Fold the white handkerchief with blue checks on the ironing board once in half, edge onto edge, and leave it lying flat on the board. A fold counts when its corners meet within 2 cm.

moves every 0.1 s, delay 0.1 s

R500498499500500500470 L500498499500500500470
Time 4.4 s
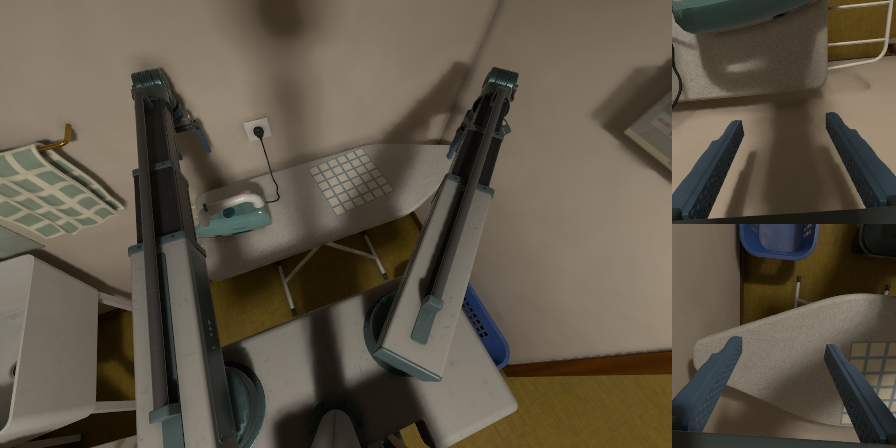C561 R602673411500600500407500464080e590610389 L383673410499600500407499464080e393610387

R495498501500496500500 L508498499500503500500
R489498504500491500500 L521498499500508500500
R483498507500486500500 L533498499500512500500
R479498509500483500500 L540498499500515500500
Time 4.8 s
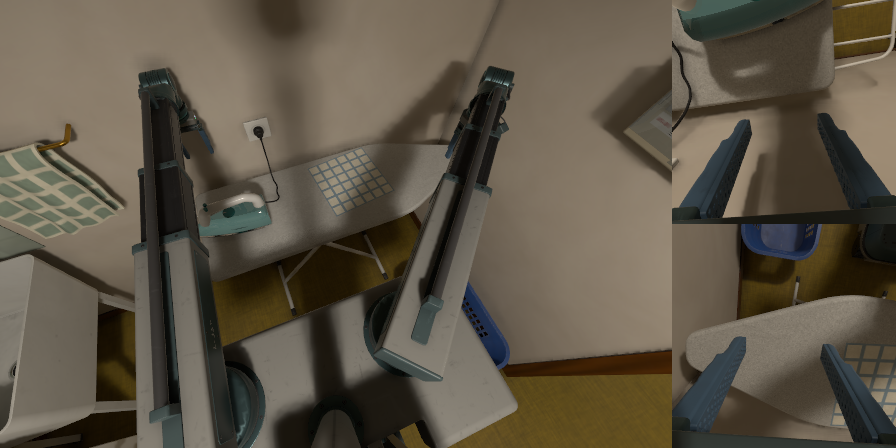C561 R599673413500600500410500456066e589610390 L389673410499600500404499472057e397610387

R477498510500480500500 L545498499500518500500
R475498511501478500500 L550498499501519499500
R472498513501476500500 L554498499501520499500
R469498514500474501500 L558498499500522500500
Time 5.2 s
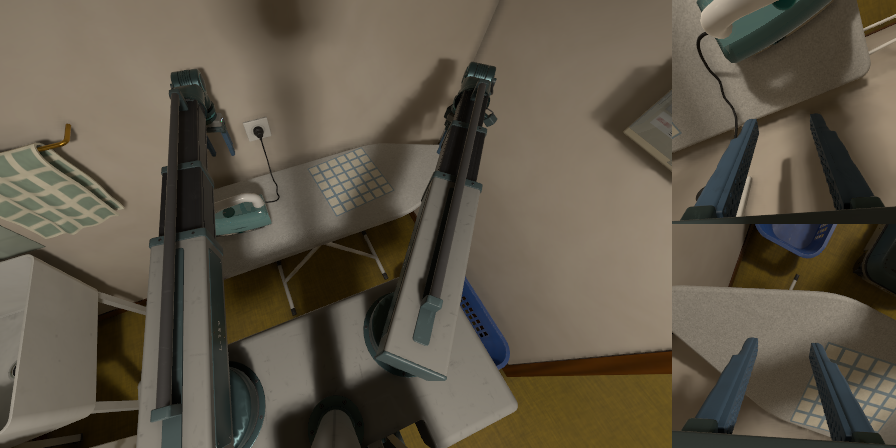C561 R589673418501600500428501430050e580610394 L409673411500600500400500498050e414610386

R468498514500473501500 L562498500500524500500
R468498515500473500500 L564498500500525499500
R467498515500472500500 L564498499500524499500
R467498515500472500500 L563498499500524500500
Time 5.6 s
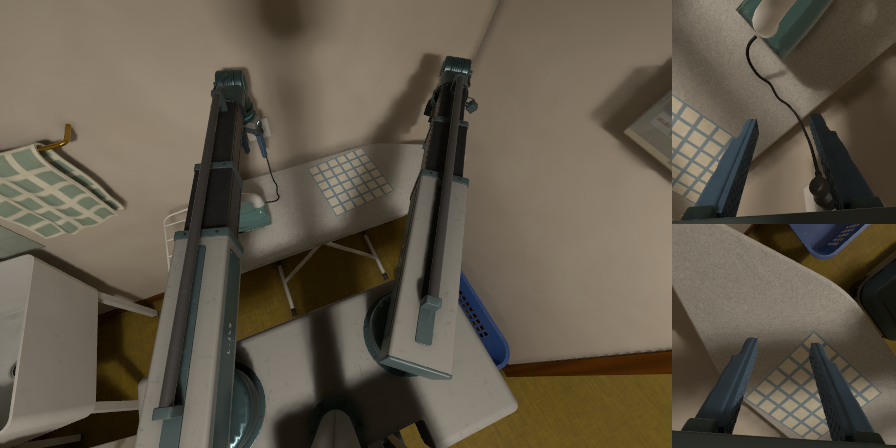C561 R575673425500600500462500407050e569610400 L436673411500600500406500534050e436610386

R467498514501473500500 L563498499500524500500
R468498514501473501500 L562498499500523499500
R469498514500474501500 L559498499500522499500
R471498513500476500500 L555498499500521499500
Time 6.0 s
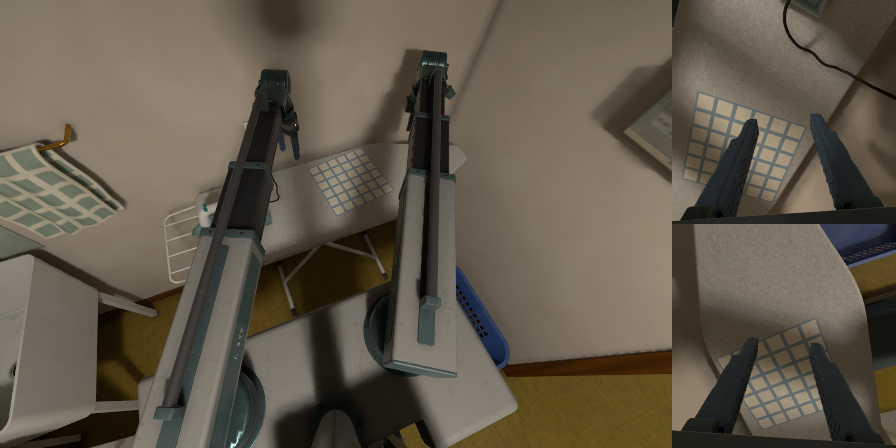C561 R561673432500600500503500400050e557610406 L464673412499600500423500564050e460610386

R474498511500478500500 L550498499500519499500
R476498510500480500500 L545498499500517499500
R479498509500482501500 L540498499500516499500
R482498508501485501500 L535498499501514500500
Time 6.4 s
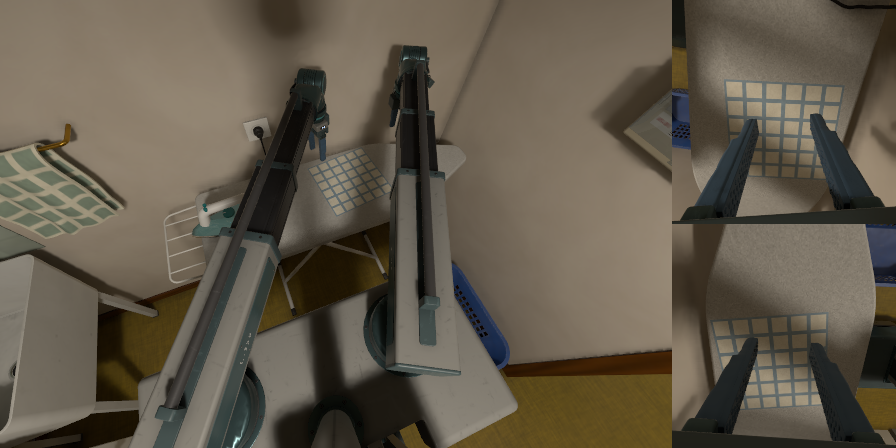C561 R550673437500600499535499406050e548610412 L485673412500600500444500583050e479610387

R487498505501490500500 L523498499501509500500
L510498499
R498498499500499500500 L501498499
R500498498
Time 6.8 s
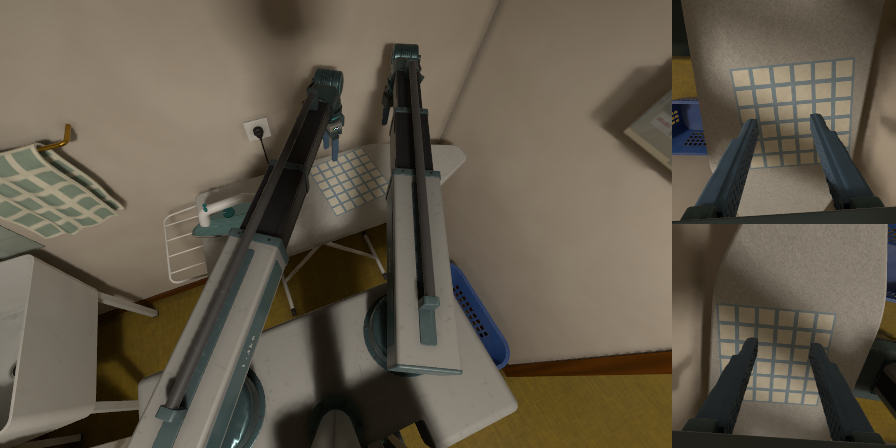C561 R546673440500600500546500411050e543610414 L494673412500600500454500589050e489610387

hold
hold
hold
R499501499e500503501 L499501499e499503501
R499506499e500508501 L499507499e499508501
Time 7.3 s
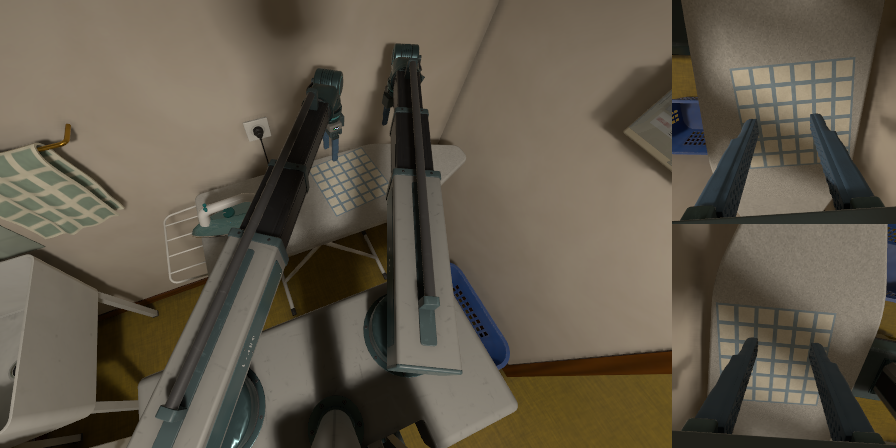C561 R546673439500600500546500411050e543610414 L493673412500600500454500589050e488610387

R500512499e500514501 L499512498e500514501
R500517499e500518501 L499517498e500518501
R500522498e500521500 L500522499e500521501
R499526498e500522500 L500526499e500522502
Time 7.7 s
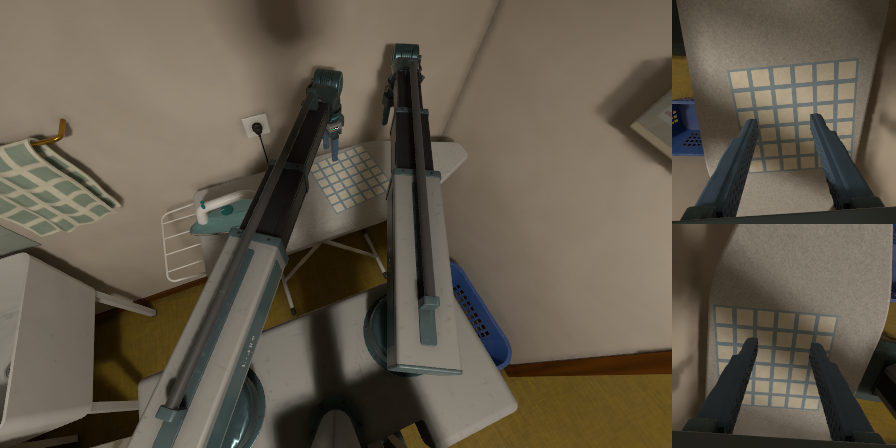C561 R546673440500600500546500411050e543610414 L493673412500600500454500589050e488610387

R499527499e500522501 L500527499e500522501
R499526499e500522501 L499526498e500522501
R499527499e500522501 L499527498e500522501
R500526499e500522501 L499526499e500522501
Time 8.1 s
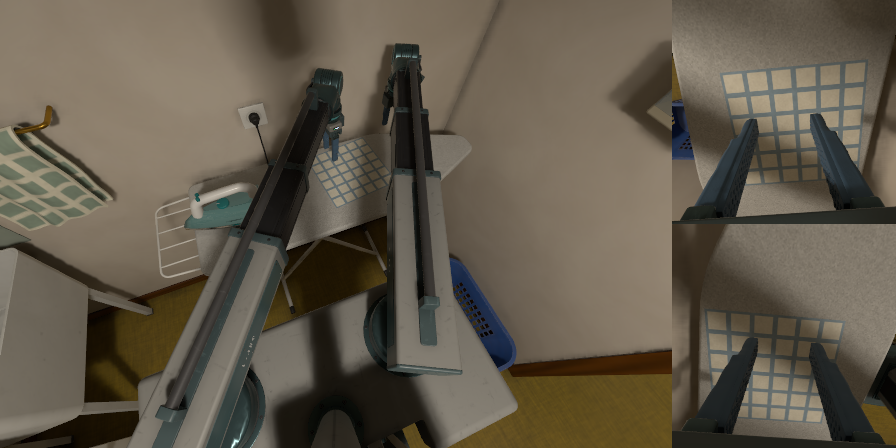C561 R546673439500600500546500411050e543610414 L493673412500600500454500589050e488610387

R500526499e500522501 L500526499e500522502
R500527498e500522500 L500527499e500522501
R499526498e500522500 L500527499e500522501
R499526499e500522501 L499526499e500522501
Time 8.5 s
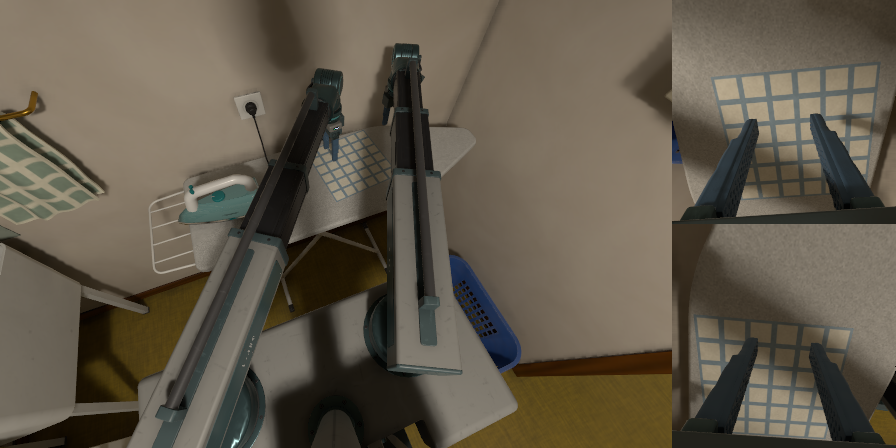C561 R546673439500600500546500411050e543610414 L493673412500600500454500589050e488610387

R499526499e500522501 L499527498e499522501
R499526499e500522501 L499527498e499522501
R500526499e500522500 L500526499e500522501
R500526499e500522501 L500526499e500522502
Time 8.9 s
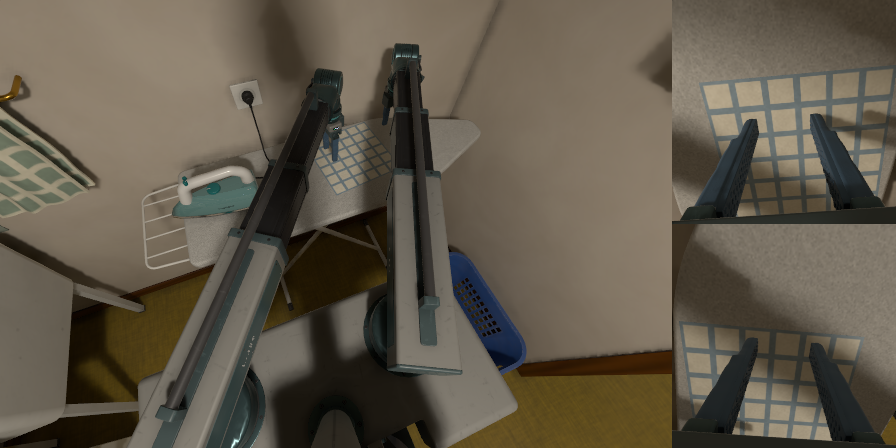C561 R546673439500600500546500411050e543610414 L493673412500600500454500589050e488610387

R500526499e500522500 L500526499e500522501
R499525498e500522500 L499526499e500522501
R499522498e500522500 L499522499e499522501
R499517499e500519501 L499517499e499519501
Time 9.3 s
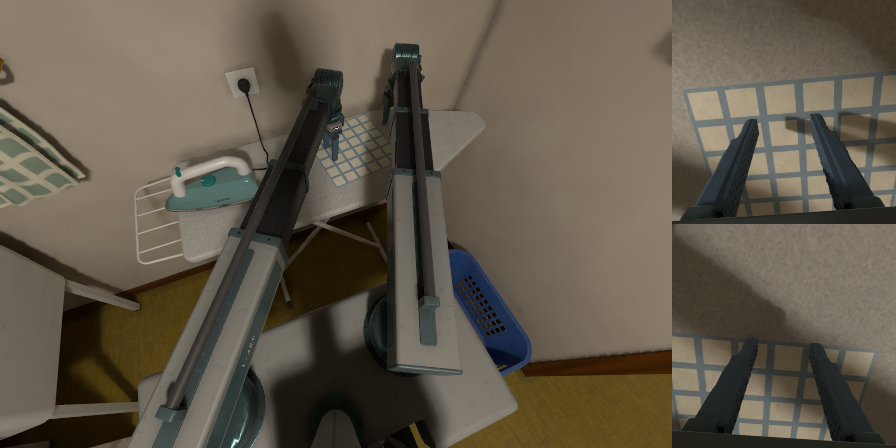C561 R546673439500600500546500411050e543610414 L493673412500600500454500589050e488610387

R500509499e500511501 L500509499e500511501
hold
hold
hold
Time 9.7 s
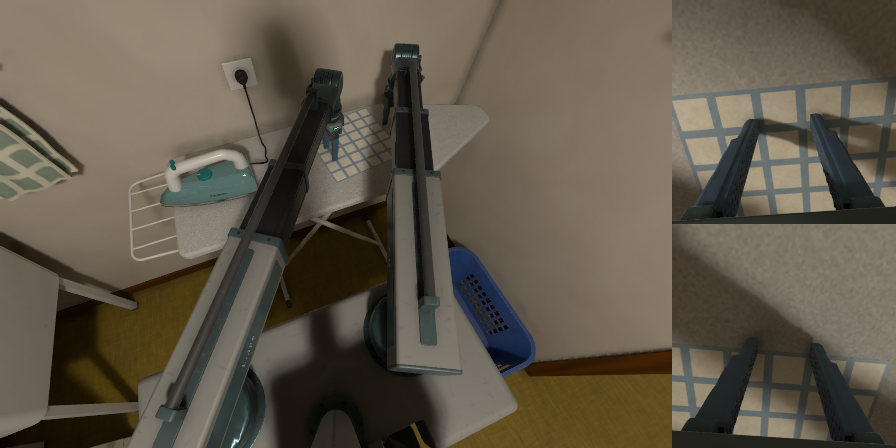C561 R546673439500600500546500411050e543610414 L493673412500600500454500589050e488610387

hold
R493498500 L492498500
R487498501 L485498501
R484498501 L482498502
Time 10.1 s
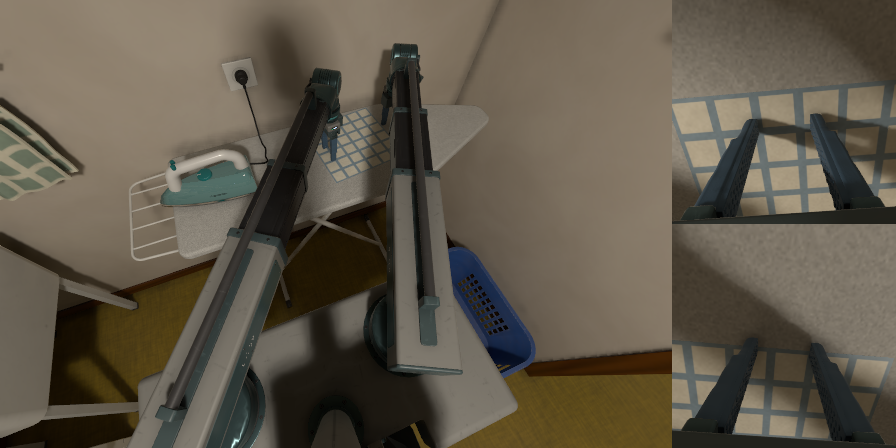C561 R544673440500600500546500411050e542610415 L491673413500600500454500589050e487610387

R486498500 L484498502
R491498500 L490498501
hold
hold
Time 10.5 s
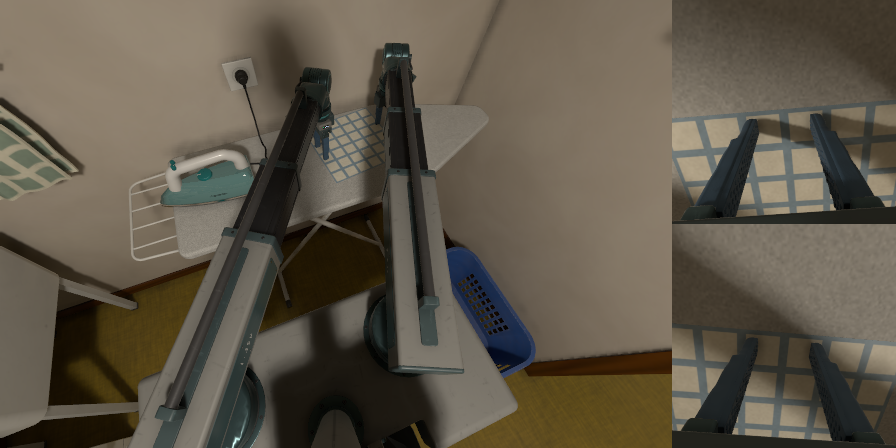C561 R540673440500600500546500411050e538610415 L486673414500600500454500589050e482610388

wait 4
R500499499 L499500499
R500501499 L499501499
R499502499 L500502499
R499502498 L500502499
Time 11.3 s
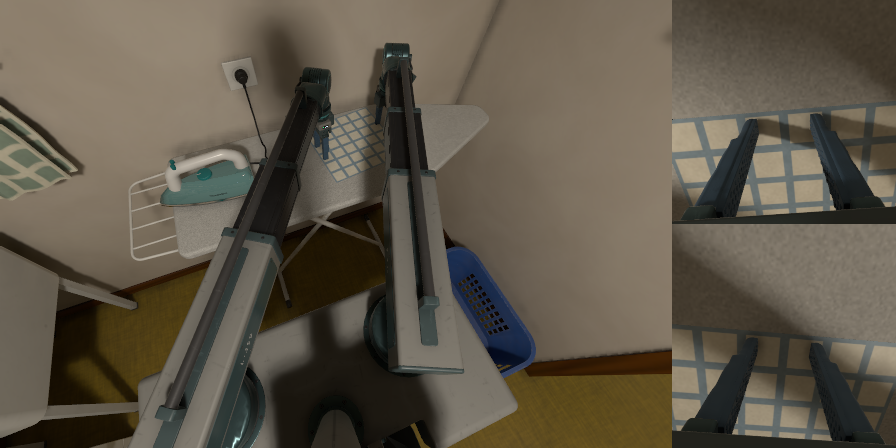C561 R540673440500600500546500411050e538610415 L486673414500600500454500589050e482610388

R499502498 L500502498
R500502499 L499502498
R500498499e500499500 L500498500e500499501
hold
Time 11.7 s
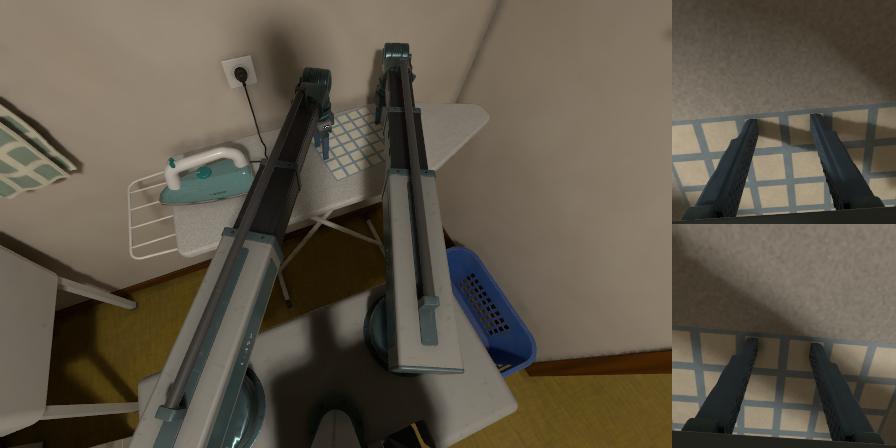C561 R540673441500600500546500411050e538610416 L486673414500600501454499589050e482610389

hold
hold
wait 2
R499499499 L499499499
hold
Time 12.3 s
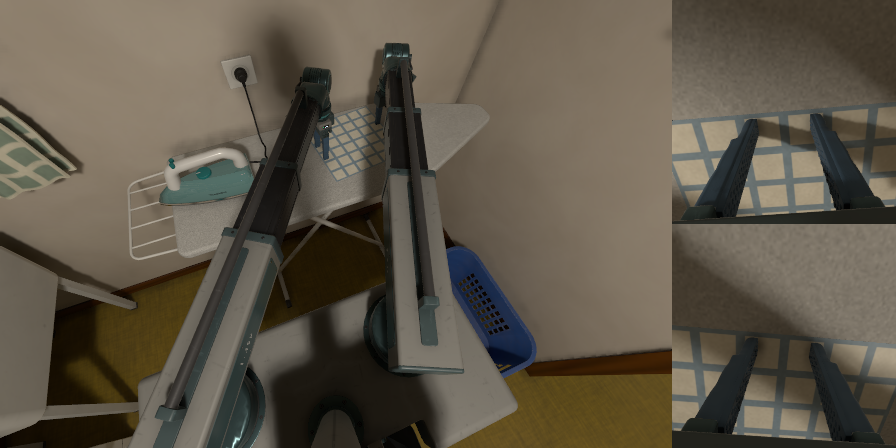C561 R540673440500600500546500411050e538610415 L486673414500600500454500589050e482610388

hold
hold
L500500499
R500500499
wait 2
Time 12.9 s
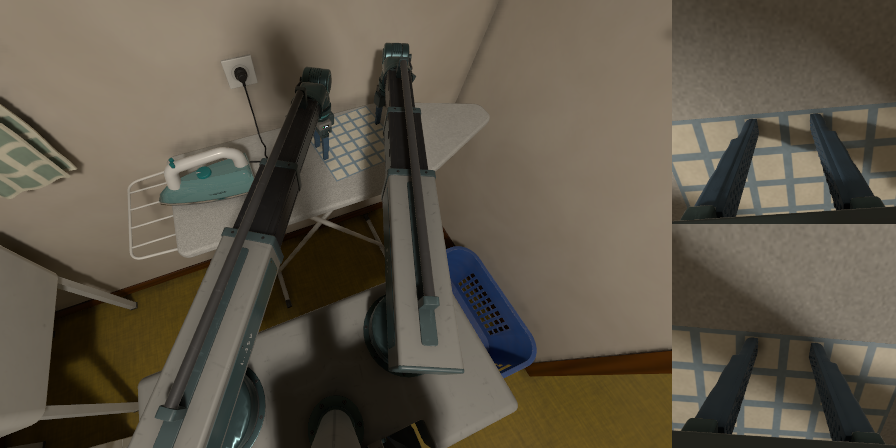C561 R540673441500600500546500411050e538610416 L486673414500600501454499589050e482610389

hold
R499500499500500500490 L500501499500500500490
R499500499500500500490 L500500499500500500490
R499500499500500500490 L500500499500500500490
hold
R500500500500500500490
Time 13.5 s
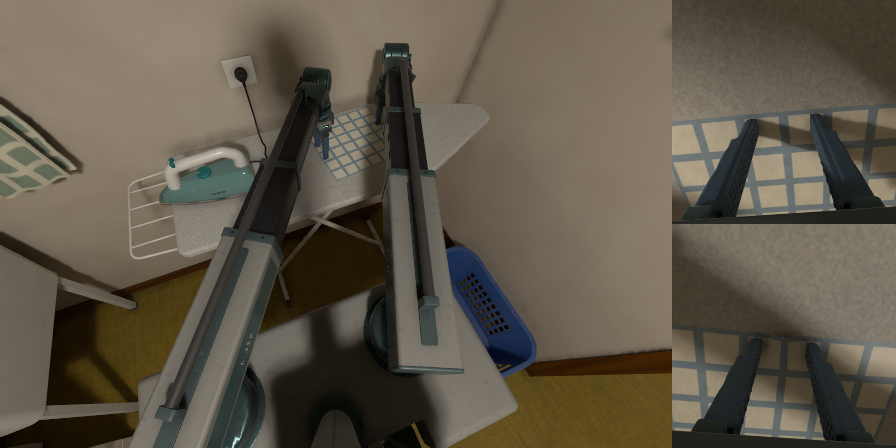C561 R540673441500600500546500411041e538610416 L486673414500600501454499589050e482610389

R499500500500500500490 L499500501500500500490
R499500501500500500503 L499500501500500500490
L499500501500500500503
hold
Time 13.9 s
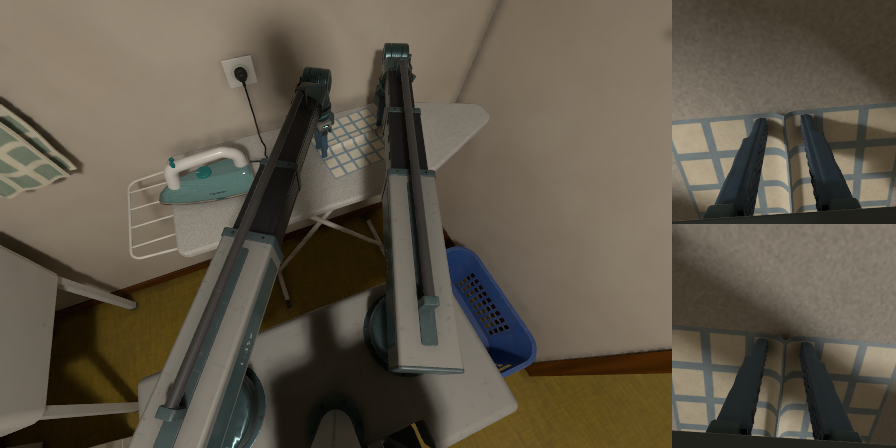C561 R540673441500600500546500411031e538610416 L486673414500600500454500589032e482610389

hold
hold
R500500500 L500500500
hold
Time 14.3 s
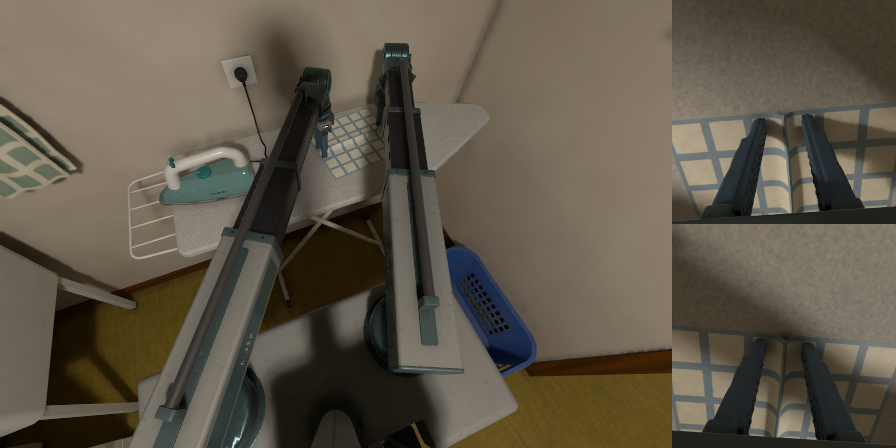C561 R540673441500600500546500411034e538610416 L486673414500600500454500589034e482610389

hold
R500500500500500500496 L500500500500500500496
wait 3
L499500500500500500496
R499500501500500500496
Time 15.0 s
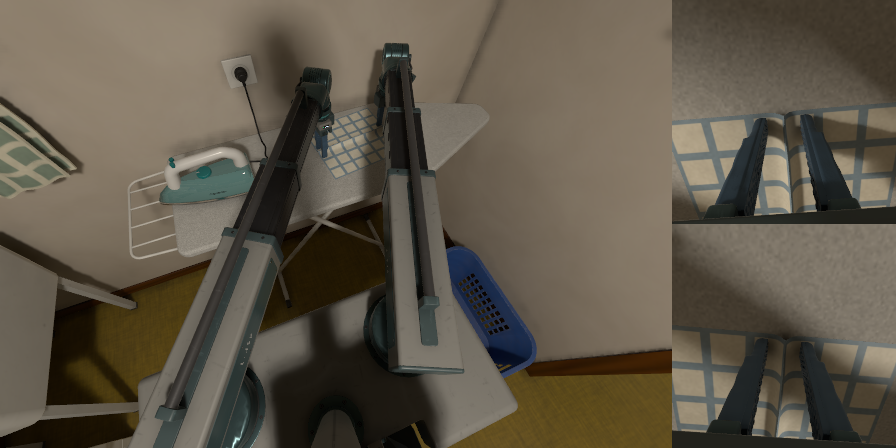C561 R540673441500600500546500411031e538610416 L486673414500600500454500589029e482610389

L499500501500500500496
R499500501500500500496
L500500501500500500496
R500500501500500500496
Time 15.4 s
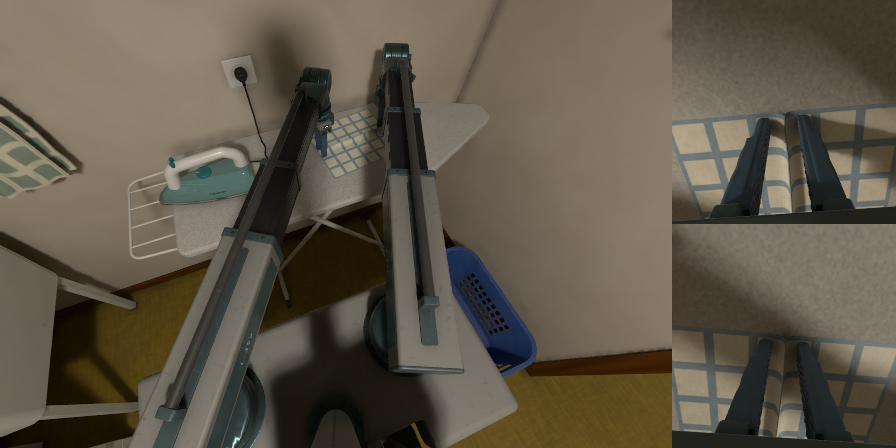C561 R540673441500600500546500411024e538610416 L486673414500600500454500589024e482610389

L500500501500500500496
R500501501500500500496
L500500501500500500496
R500501501500500500496
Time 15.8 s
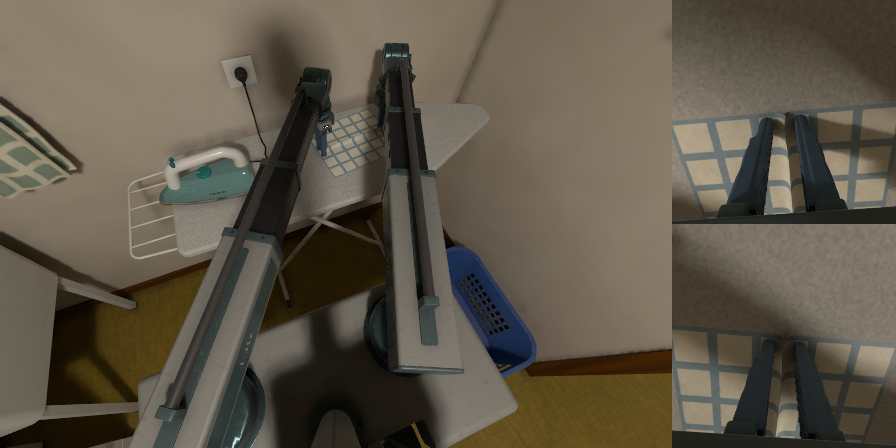C561 R540673441500600500546500411018e538610416 L486673414500600500454500589018e482610389

L500500501500500500496
R500501501500500500496
L500500500500500500496
R500501500500500500497
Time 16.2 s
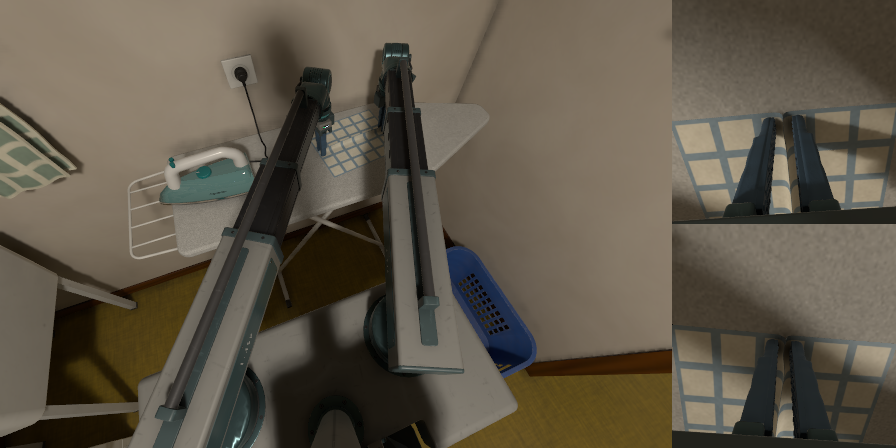C561 R540673441500600500546500411011e538610416 L486673414500600500454500589013e482610389

L499500501500500500497
R499501501500500500497
L499500501500500500497
hold
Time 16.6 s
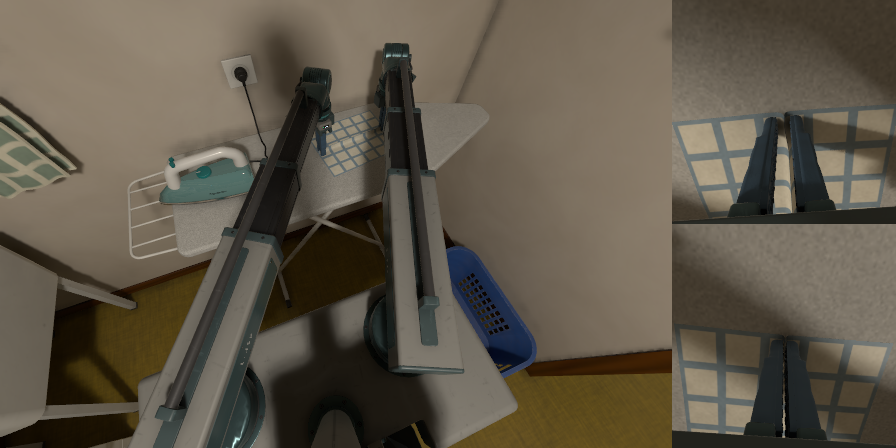C561 R540673441500600500546500411002e538610416 L486673414500600500454500589009e482610389

L499500501500500500497
hold
L500500501500500500497
hold
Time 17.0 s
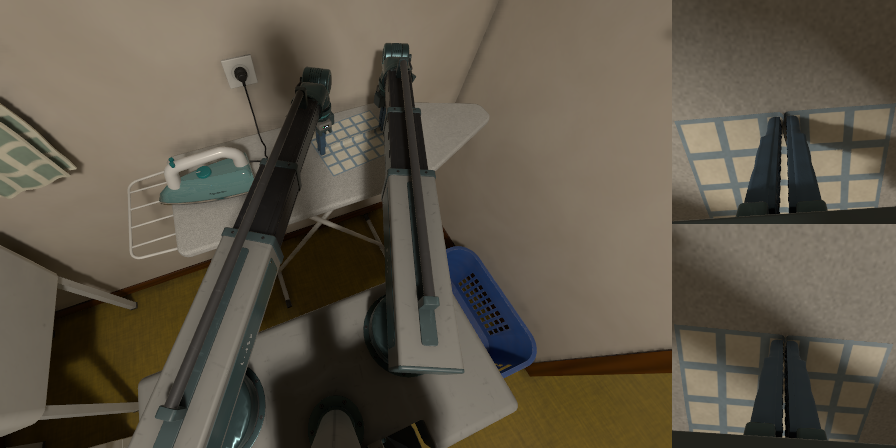C561 R540673441500600500546500411002e538610416 L486673414500600501454499589002e482610389

hold
hold
hold
L499500501500500500506
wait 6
R499500501506500504500 L500500501506500503500
R499498502513500508500 L499498501513501507500
R499495503517500509500 L499496503517501509500
